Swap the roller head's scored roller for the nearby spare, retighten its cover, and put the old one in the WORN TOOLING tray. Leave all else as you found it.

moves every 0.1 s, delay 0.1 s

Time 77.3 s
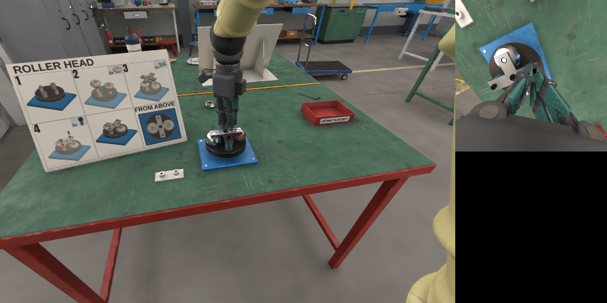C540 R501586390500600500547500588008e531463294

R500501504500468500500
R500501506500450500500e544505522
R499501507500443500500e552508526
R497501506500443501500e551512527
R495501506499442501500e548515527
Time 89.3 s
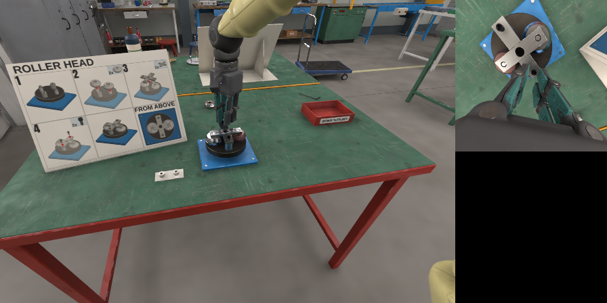C540 R500586394500600500432500573019e563470310

R501499493500557500500e454485474
R500500492500557500500e452489475
R499500493500557499500e450492476
R498500496500540499500
R499499498500516500500
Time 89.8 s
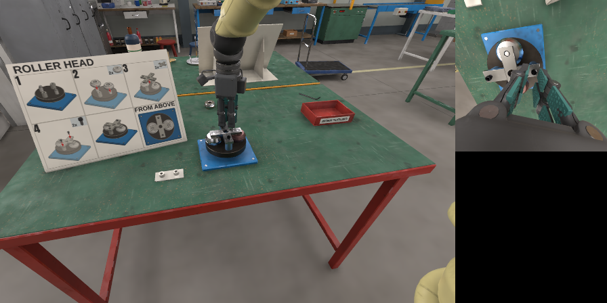C540 R501586390500600500534501594019e538463296

hold
R501500500
R499500500500499499481
hold
R500500500500500500500
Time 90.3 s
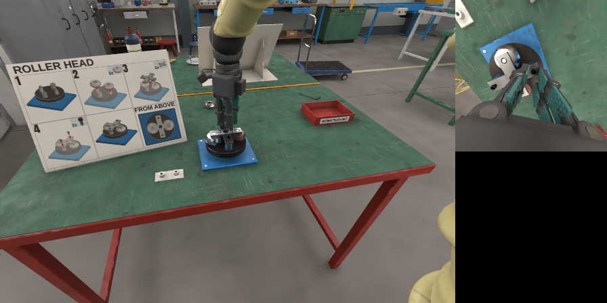C540 R501586390500600500547500588014e534463295

hold
R500500500500499500500
R501500502500483500500
R501500504500461500500e536503516
R501500506500448500500e548507522
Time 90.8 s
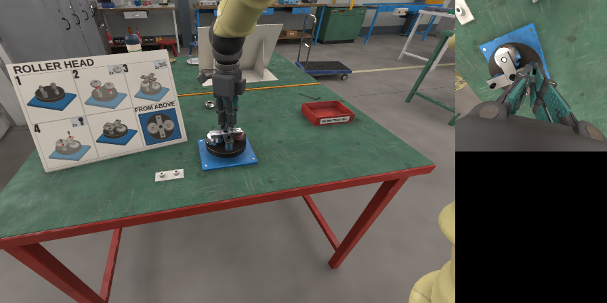C540 R501586391500600500537500593008e537463296

R499500506500445501500e549511524
R498500506500445501500e547514525
R496500506500445501500e544516526
R495500505500445501500e541518526
R494500504499445501500e539521525
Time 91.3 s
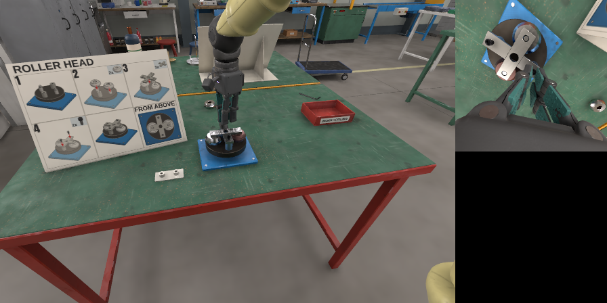C540 R501586394501600500441500580008e561469308

R494500503499446501500e536523524
R493500502500445501500e533524523
R493500500500445501500e531524522
R493500499500445501500e528524521
R494500497500445501500e526524520
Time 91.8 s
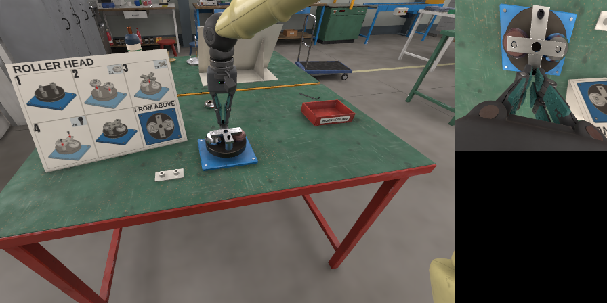C540 R497586395501600500401501489008e578481321

R494500496500445501500e524525519
R495500495499445501500e522525517
R497501494499445501500e521525516
R498501493499445500500e520524515
R499501492500445500500e519524514
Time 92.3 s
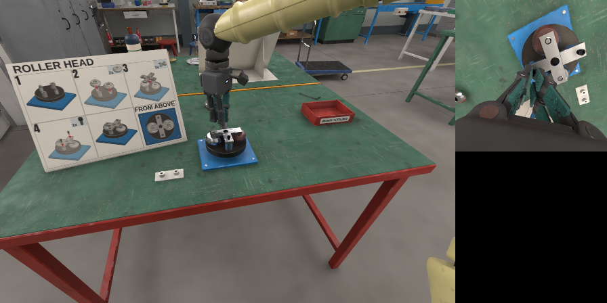C540 R494586393500600500460500408008e591493330

R501501493499445500500e519524512
R502500493499445500500e517524511
R504501494499446500500e517523510
R505501494499445500500e517522509
R504501496499462500500e511515506
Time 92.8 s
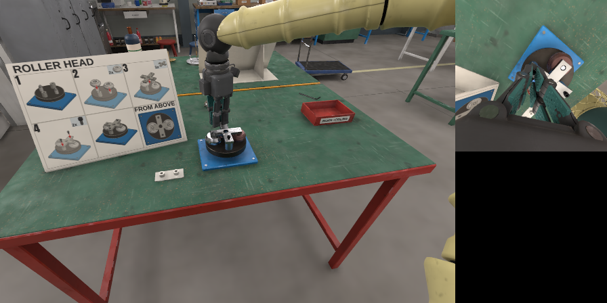C540 R495586390500600501560500420008e600506336

R502501498499484500500
hold
hold
R500501500500500500514
R500501500500500500511
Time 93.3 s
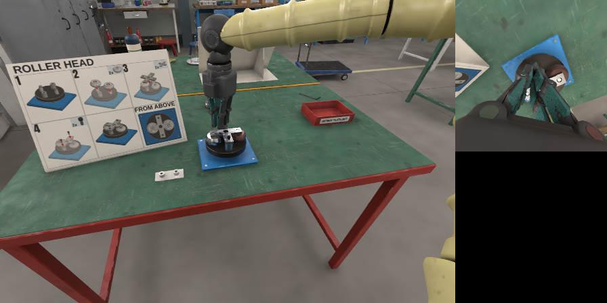C540 R496586389500600500584500445008e603510338

hold
hold
R499500500500506500500
R497500502500524500500
R495499503500539500500e487485495
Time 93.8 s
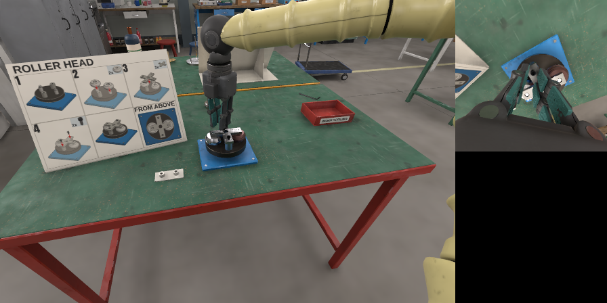C540 R496586389500600500582501442019e603509337

R495499504500545500500e487484494
R497500505500546500500e486483493
R499500506500546500500e486482492
R499499504500540500500e487483492
R499499502500523500500e493490495
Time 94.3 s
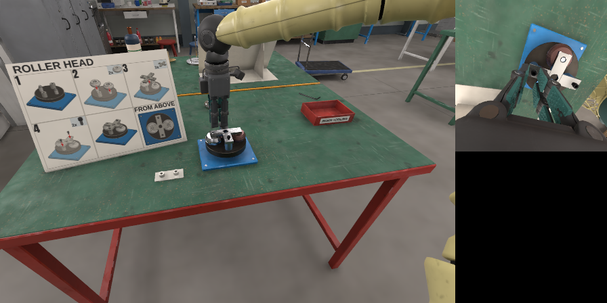C540 R494586391500600500514500401019e596500334

hold
hold
hold
R499499499500499500481
hold
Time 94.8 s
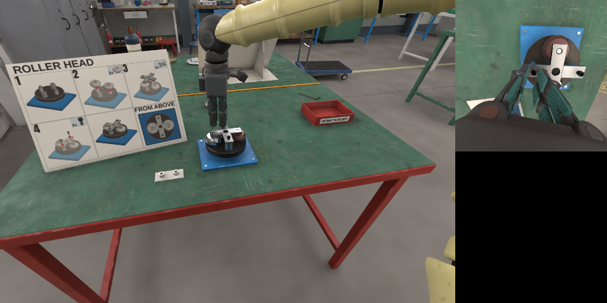C540 R494586392500600500494500400019e594498333

R500500500500500500500
hold
hold
R500498500
R500497499500494500500
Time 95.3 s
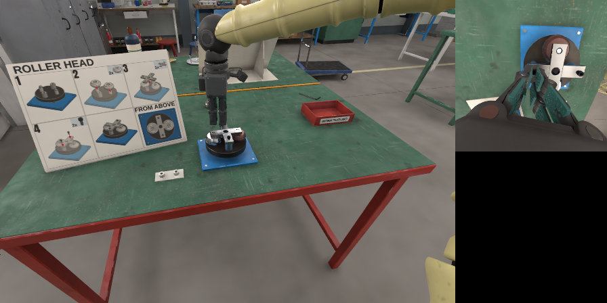C540 R494586392500600500494500400008e594498333

R501497497500477500500
R501497495500461500500e512515507
R502497495500455500500e514519509
R503497495500454500500e514518508
R504497495500454500500e513517507
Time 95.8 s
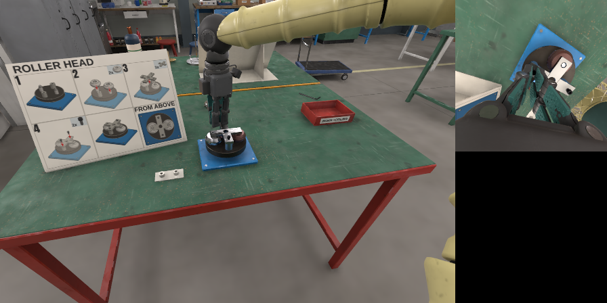C540 R495586390500600500550500414008e599504335

R504497496500461500500e511515506
R502497498500477500500e506509503
hold
hold
hold
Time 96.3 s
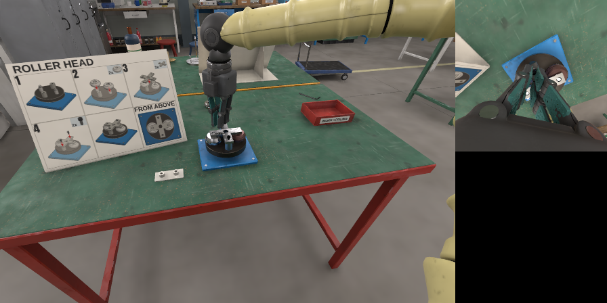C540 R496585389500600500584500445008e603510337

R500500500500500500514
R500500500500500500511
hold
hold
R500498500500500500514
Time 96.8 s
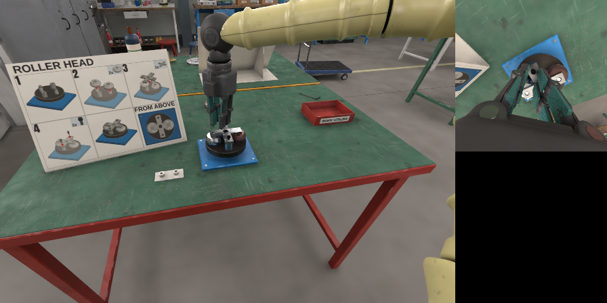C540 R496585389500600500584500445019e603510337

R500494500
R501492498500507500540
R504495492500525500538e502487490
R507499486500542499540e503482485
R509500483500549499540e503479482
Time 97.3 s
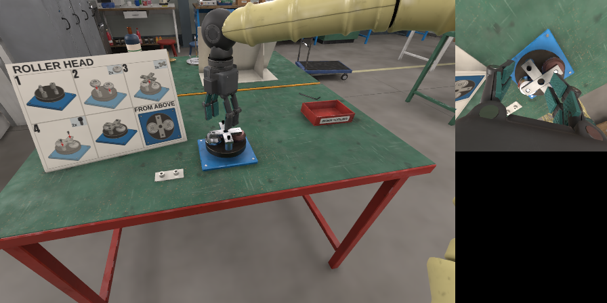C540 R497583387499600500567500426079e604507335

R507502486500544500526e502480483
R504508491500526500500e500490491
R502512497500509500500
R501509500
R500502500500500500500
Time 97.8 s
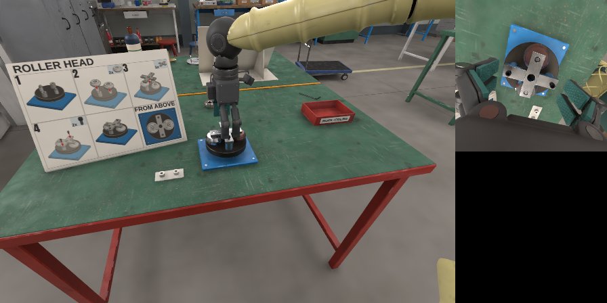C540 R500587381500600500520500402111e604500329

hold
hold
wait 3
R500499500
hold
hold
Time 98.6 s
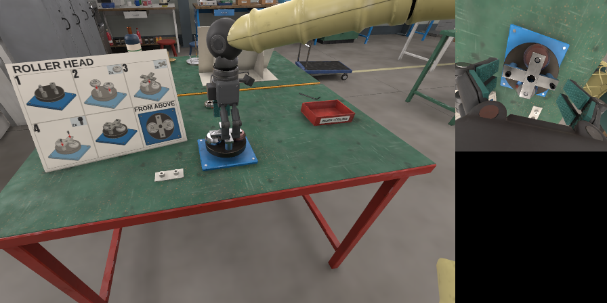C540 R500587381500600500520500402111e604500329

R499505500
R499511500
R500511500
R500508500
R500506499
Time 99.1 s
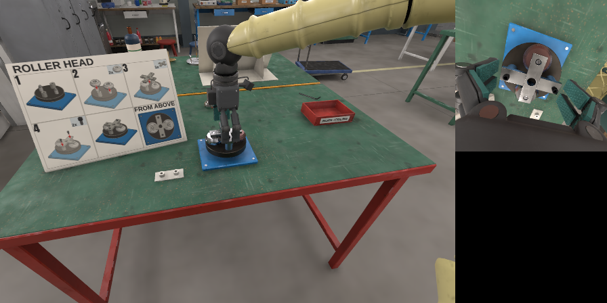C540 R500590382500600500520500402111e604500330

R499506499
R499504500
R500502500
hold
R500500499500501500485
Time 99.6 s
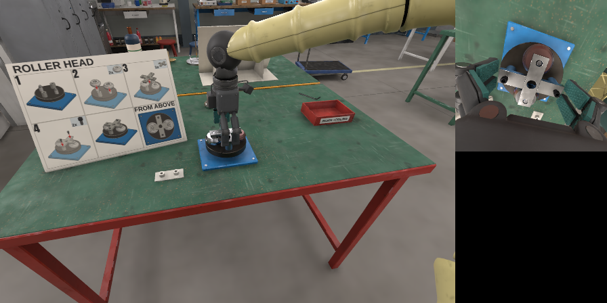C540 R500593382500600500520500402111e603501331

hold
hold
hold
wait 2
R499496500
R499493500
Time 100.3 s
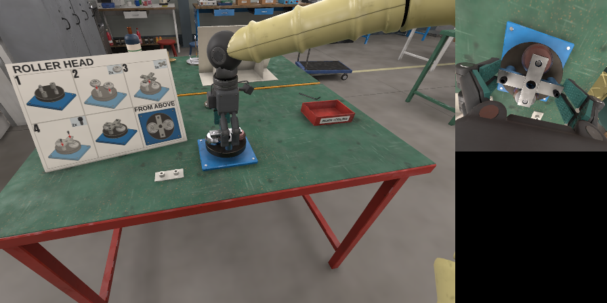C540 R500593381500600500519500402108e603501331

R500491500
R500491500e502500500
R500494500
hold
R499498500
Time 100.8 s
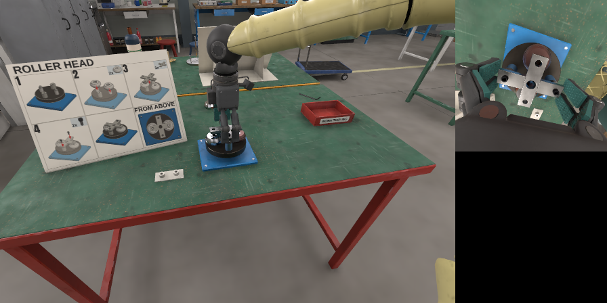C540 R500590381500600500519500402108e604501330

hold
hold
hold
R512491507
R526484515
R540486521e528509490
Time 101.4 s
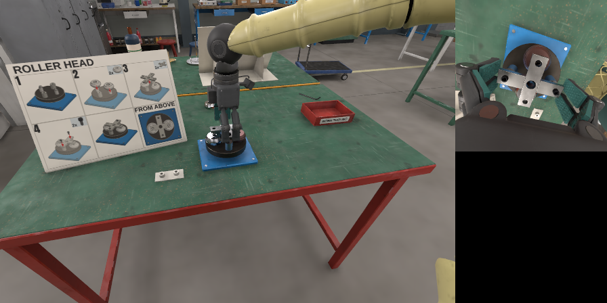C540 R502588383500600500520500402108e606501329

R548495524e532514491
R551500527e531516492
R551500527e528515492
R550503527e525515493
R546509525e521515495
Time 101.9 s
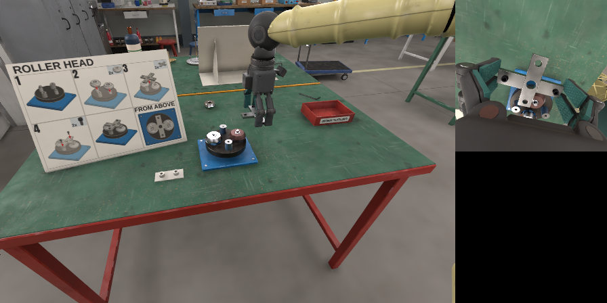C540 R527585396499600500519500402108e622508324

R531524517e514516500
R514539506e507516506
R502547502e501515511
R498545501e498514512
R498530500
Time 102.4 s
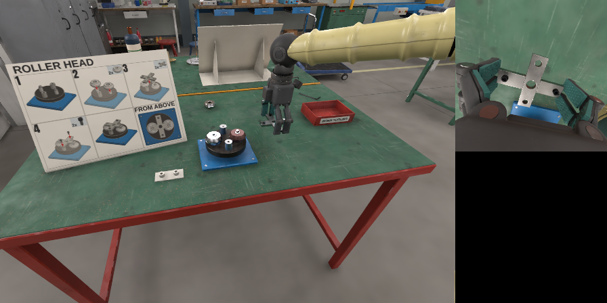C540 R541601403500600500519500402108e629517325

R499515499
R500507499
R500506500
hold
R499500499
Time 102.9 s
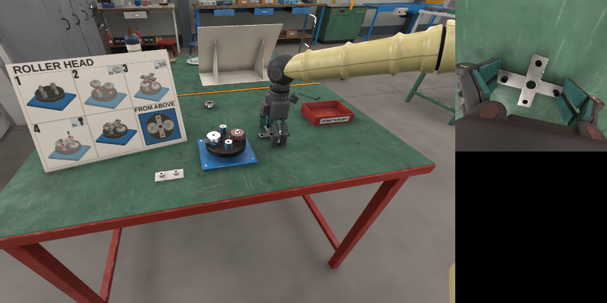C540 R541611404500600500519500402108e628520328

R499500499
hold
hold
R499501500500500500514
hold
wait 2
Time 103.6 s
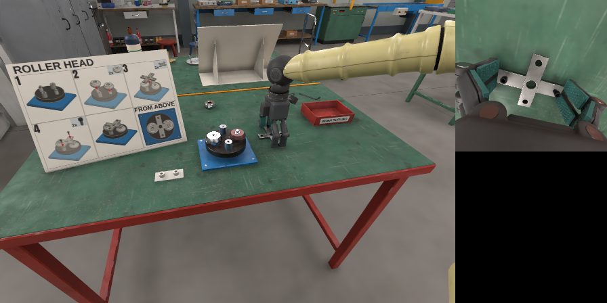C540 R541612404500600500520500402112e628520328

hold
hold
R500479500
R500457500e502488490
R499443498e502484487
R498444497500502500493e499481487
